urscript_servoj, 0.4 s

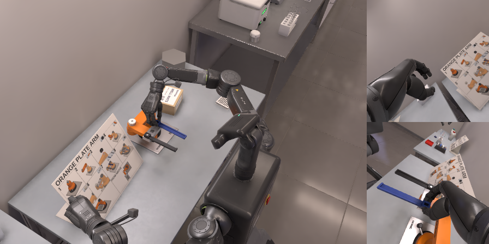R joints 101 45 -91 76 132 -85 -54, 480 -198 238, -23 0 -97, 2 100 0, 14, tips 13 31 124, 21 60 126, 6 60 125, -10 43 56, -22 41 51. L joints 70 109 -46 128 94 -35 17, 400 369 372, 51 -14 -85, -82 22 -53, 30, tips 15 -24 124, 24 -69 126, 6 -69 125, -10 -40 66, -22 -40 59. Torso joints 280. Base. Camera -118 743 1423, 31 -62 -73, -86 -50 7
servoj([1.7583, 0.7870, -1.5886, 1.3196, 2.3000, -1.4875, -0.9355]) # right
rq_move(218) # right
set_thumb([0.013, 0.031, 0.124]) # right
set_index([0.021, 0.060, 0.126]) # right
set_middle([0.006, 0.060, 0.125]) # right
set_ring([-0.010, 0.043, 0.056]) # right
set_little([-0.022, 0.041, 0.051]) # right
servoj([1.2303, 1.8997, -0.7974, 2.2427, 1.6465, -0.6180, 0.2886]) # left
rq_move(176) # left
set_thumb([0.015, -0.024, 0.124]) # left
set_index([0.024, -0.069, 0.126]) # left
set_middle([0.006, -0.069, 0.125]) # left
set_ring([-0.010, -0.040, 0.066]) # left
set_little([-0.022, -0.040, 0.059]) # left
set_torso([0.280])
set_base([0.000, 0.000, 0.0000])

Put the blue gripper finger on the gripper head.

servoj([1.7669, 0.7856, -1.5826, 1.3170, 2.3023, -1.5004, -0.9266]) # right
rq_move(253) # right
set_thumb([0.018, 0.062, 0.111]) # right
set_index([0.020, 0.040, 0.117]) # right
set_middle([0.005, 0.048, 0.119]) # right
set_ring([-0.010, 0.042, 0.056]) # right
set_little([-0.021, 0.041, 0.052]) # right
set_thumb([0.015, -0.024, 0.125]) # left
set_base([0.000, 0.000, -0.0002])
